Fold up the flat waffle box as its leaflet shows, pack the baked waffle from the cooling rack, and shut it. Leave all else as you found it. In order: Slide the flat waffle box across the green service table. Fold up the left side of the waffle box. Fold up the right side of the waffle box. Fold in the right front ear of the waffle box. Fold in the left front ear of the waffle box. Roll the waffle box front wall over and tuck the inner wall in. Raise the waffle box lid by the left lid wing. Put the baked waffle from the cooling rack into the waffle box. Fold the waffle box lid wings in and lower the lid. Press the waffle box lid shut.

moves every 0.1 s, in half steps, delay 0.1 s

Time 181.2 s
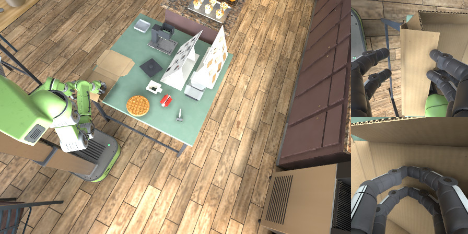C567 R394821432523584550464555424000t518494646i518502644m482502644r482493646e396771327 L357808413518591536538460583059t518537646i518463647m482463646r482537646e283776355

hold
Lt500499500r500502502
Lt500499500
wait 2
L502512508495500504500r500502501
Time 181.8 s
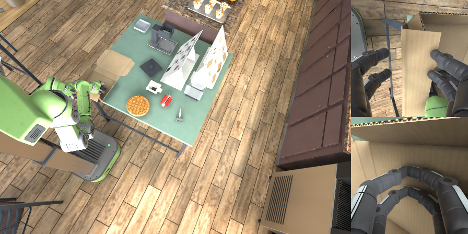C567 R394821432523583550465555424000t518494646i518502644m482502644r482493646e396771327 L357808413518592535538461584059t518538646i518463647m482463646r482538647e284776355

L503514510
L504516509494500505500
L504518509
L503520510494500505500
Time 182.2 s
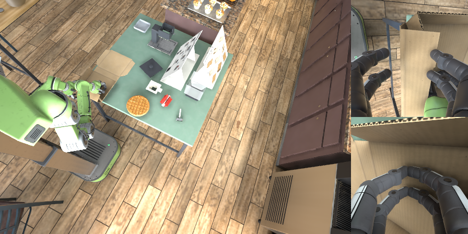C567 R394821432523584550465555424000t518494646i518502644m482502644r482493646e396771327 L358808414517592534538462584059t518537646i518463647m482463646r482536646e286776356

R503536496 L502522508492500506500
L503522507r500505503
L503520507
L503518507493500503500
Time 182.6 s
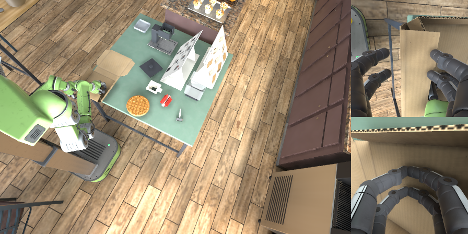C567 R394821432523583550465555424000t518494646i518502644m482502644r482493646e396771327 L358810414516593533539464585059t518537646i518463647m482463646r482537646e287777356

L502520508
L502520508494500505500
L503522507r500505502
L502524508493500508500
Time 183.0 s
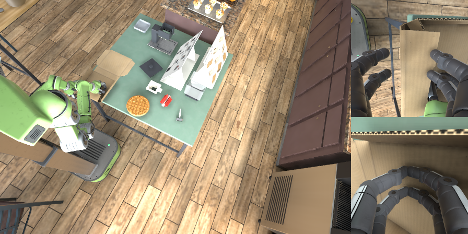C567 R394821432522584550465555424000t518494646i518502644m482502644r482493646e396771327 L358810415517593531539464585059t518537646i518463647m482463646r482537646e288777356

L502526508
L502526508492500506500r500505503
hold
hold
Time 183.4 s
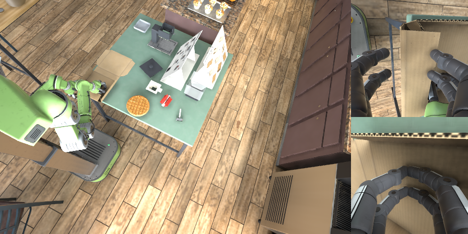C567 R394821433522584550465555424000t518493646i518502644m482502644r482493646e395771327 L358810415517594531539465585059t518538646i518463647m482463646r482538646e289777356

hold
R502536490499504498500 Lr500505503
R503536492496504500500
R503534492493502503500m500469478
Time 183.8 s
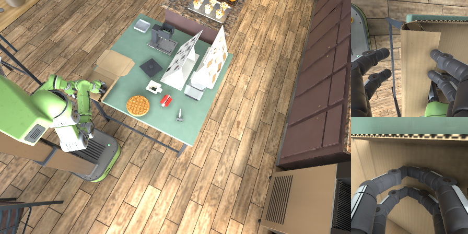C567 R394821433522585549465553423000t518493646i518501644m482502644r482493647e395771328 L358811415517594530539465585059t518538646i518463647m482463646r482539646e289777356

R504534494491502504500r500537474 L501520506
R504534494490502503500 Lr500502502
R505532496490502503500i500471480 L501514506r500500502
R505532496488502503500 L501512506494498505500
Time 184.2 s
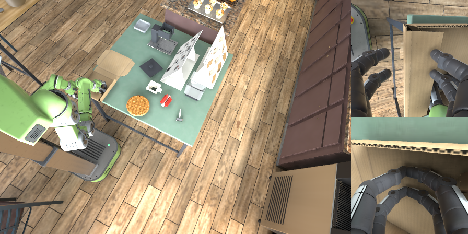C567 R394822433520587544463549421000t518492647i518501643m482501643r482493647e395770330 L358812416516594530539466586059t518538646i518463647m482463646r482543648e289777356

R505532496487502504500m500470479 L502512508494498505500t500499500i500502500m500501500r500501500
R505534496485502505500 L502514508t500494499i500509499m500508499r500492498
R505534497483502506500 L502514508495500504500t500488498i500516497m500516497r500484497
R505534497483500506500 L502514508t500486497i500518496m500518496r500479496
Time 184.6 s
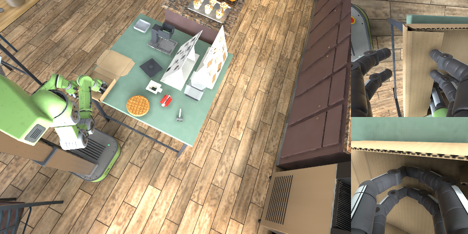C567 R394821433517591539461542418000t518493647i518501644m482501643r482493646e395769333 L359812416515595529540468586053t518536646i518467646m482467646r482542647e291777357

R505534497485500505500r500537475 L502516508493500503500t500492499i500507499m500508499r500485498
R505534496485502505500i500470479 L501518506t500498500i500497501m500497501r500489499
R505534496487502504500 L500520504t500495501i500499502m500499502r500493500
R505534496488500503500 L500522504494498505500t500503502i500491502m500491502r500495501
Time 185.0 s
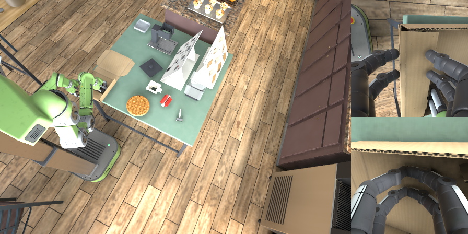C567 R394821433514594532459535416000t518493646i518502644m482502643r482493646e394768338 L359811418515595528540468586038t518530645i518476645m482476645r482536646e293778358

R504536494489500501500 L500524504t500505501i500492501m500492501r500497500
R504536494 L501524506491500504500i500491501m500491501r500499501
L502526508t500506501i500494500m500494500r500499500
R504536494492500502500 L502526508491500504500i500496500r500500501
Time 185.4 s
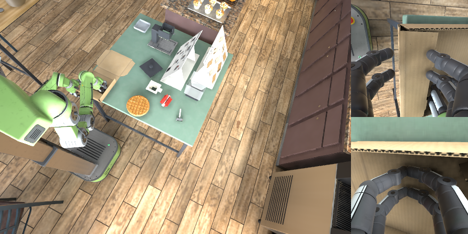C567 R394821433513594531459533415000t518493646i518502644m482502643r482493646e394767339 L360812418514595528539469586049t518533645i518468646m482468646r482535645e294778359

L500526504m500497500
L500526504492500506500t500502501i500498500
Lr500502502
Lt500503501r500502503
hold
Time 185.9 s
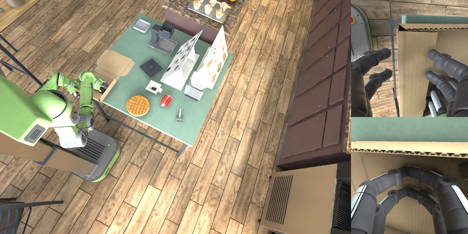C567 R394821433513594531459533415000t518493646i518502644m482502643r482493646e394767340 L360812419514595528540469586054t518534646i518464646m482464646r482534644e294778359

Lm500499500
Lt500495501i500507500m500507500
L499522503
L499516503
L499514503r500502502
L499510503
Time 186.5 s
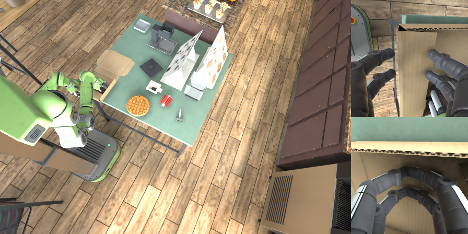C567 R394821433513594530459533415000t518493646i518502644m482502643r482493646e394767339 L360811419514595527540470587047t518534647i518470646m482471646r482533645e294778359

L498504501
L497500499t500504499i500492500m500492500r500503501
L497498499
L499498503
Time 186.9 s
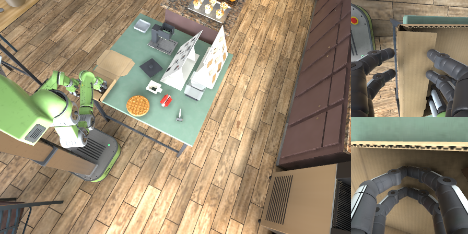C567 R394821433513594530459533415000t518493646i518502644m482502643r482493646e394767339 L359810418513596525540472587053t518535646i518466646m482466646r482536646e295778360

L500496504
L502496504i500498500m500498500r500501500
L502496504t500501501r500501501
L502496504
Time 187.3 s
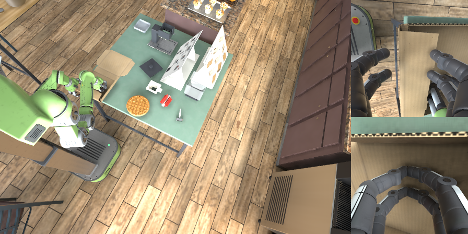C567 R394821433513594530459533415000t518493646i518502644m482502643r482493646e394767339 L359809418512596525540472587059t518537646i518463646m482463646r482537646e296777360

L502494504
L503496505
L503496505
L504496503
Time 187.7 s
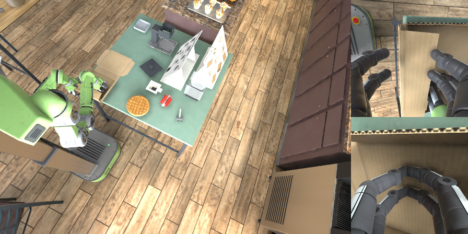C567 R394821433513594530459533415000t518493646i518502644m482502643r482493646e394767339 L359807418512596525540473587060t518538647i518463646m482463646r482537647e296777360

L502496504
L503496505
Lr500501500
hold
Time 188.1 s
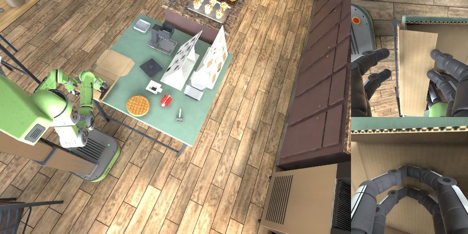C567 R394821433513594530459533415000t518493646i518502644m482502643r482493646e394767339 L359806418512596525540473587060t518538647i518463646m482463646r482537647e297777361

hold
hold
Lr500502500
L503504505
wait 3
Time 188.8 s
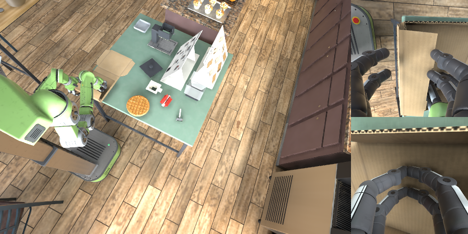C567 R394821433513594530459533415000t518493646i518502644m482502643r482493646e394767339 L359806418512596525540473587060t518538647i518463646m482463646r482537647e297777361

L502506504
L502510504
L503512505
L504514505
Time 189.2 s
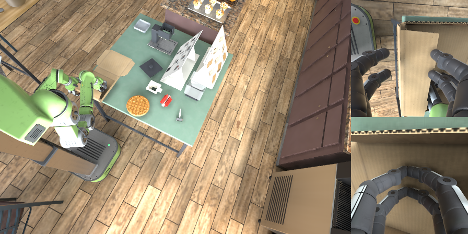C567 R394821433513594530459533415000t518493646i518502644m482502643r482493646e394767339 L359807419512596525540472587060t518538647i518463646m482463646r482540646e297777361

L504514503
L502516504r500497500
L502516504
L501516502r500494500
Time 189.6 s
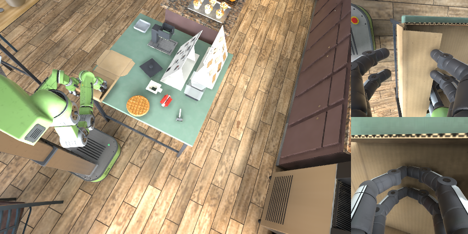C567 R394821433513594530459533415000t518493646i518502644m482502643r482493646e394767339 L360809419512596525540472587060t518538647i518463646m482463646r482542646e296777360

L500516500r500493500
L499516498t500499499r500492500
L499518498
L500520500t500498499r500490500
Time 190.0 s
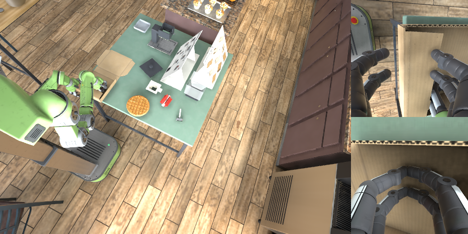C567 R394821433513594530459533415000t518493646i518502644m482502643r482493646e394767339 L359810418513596525540472587060t518539647i518463646m482463646r482542646e296778360

L500518500
L499518498t500499500r500489500
L499518498
L499520498r500488500
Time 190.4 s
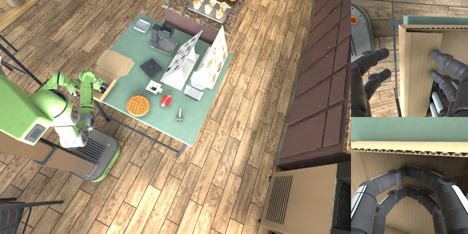C567 R394821433513594530459533415000t518493646i518502644m482502643r482493646e394767339 L359812418513596526540471587059t518538646i518463646m482463646r482542647e295778359

L499524498r500487500
L498526496t500499501r500486500
Lr500485500
Lr500484500
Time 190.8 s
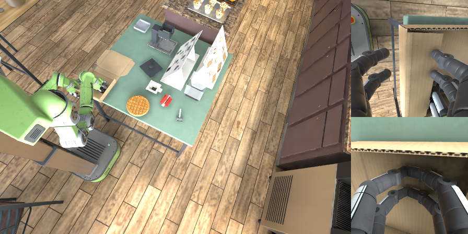C567 R394821433513594530459533415000t518493646i518502644m482502643r482493646e394767339 L359812418514595528539469587060t518539646i518463646m482463646r482543647e293778358

Lt501497500r500483499
Lr500482499
Lr500481499
L498522496487500506500r500480499
L497518493486500507500t500497500
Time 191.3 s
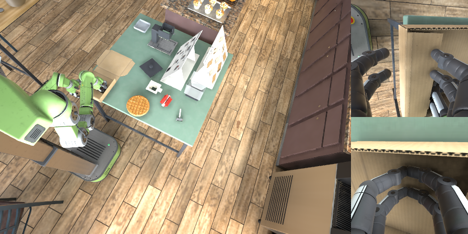C567 R394821433513594530459533415000t518493646i518502644m482502643r482493646e394767339 L359812418514595527539469587060t519539647i518463646m482463646r482542647e293778358

L497518488485502510500r500478498
L496518487485502510500t500496500r500477498
L495518485484500508500t500495500r500475497
L493518486486500507500t500494500r500473497
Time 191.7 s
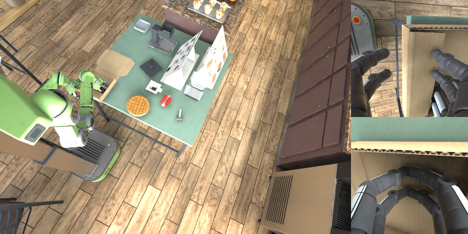C567 R394821433513594530459533415000t518493646i518502644m482502643r482493646e394767339 L359812417512597523540474588062t519540647i518463646m482463646r482545647e295778359

L492518484486502509500r500472496
L493518486485502510500t499493500r500472496
L494520487485500510500t499493499r500472495
L494520487484500508500r500471495
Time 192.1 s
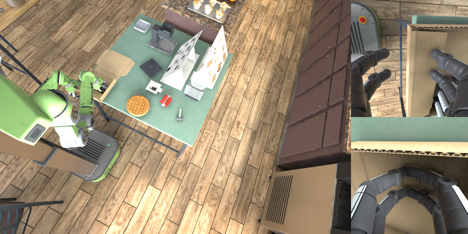C567 R394821433513594530459533415000t518493646i518502644m482502643r482493646e394767339 L358811415510598519540479589060t518538647i518463646m482463646r482541647e296777360

L492522488484502508500
L493522490486502509500r500474496
L495524489488500508500r500474496
hold
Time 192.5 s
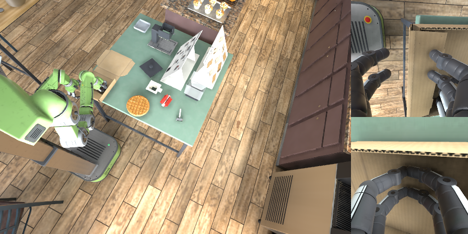C567 R394821433513594530459533415000t518493646i518502644m482502643r482493646e394767339 L358811414509598515541482590058t518536646i518463646m482463646r482538646e297777361

hold
L498524496t501497500
L500524500r500474497
L502524504r500474497
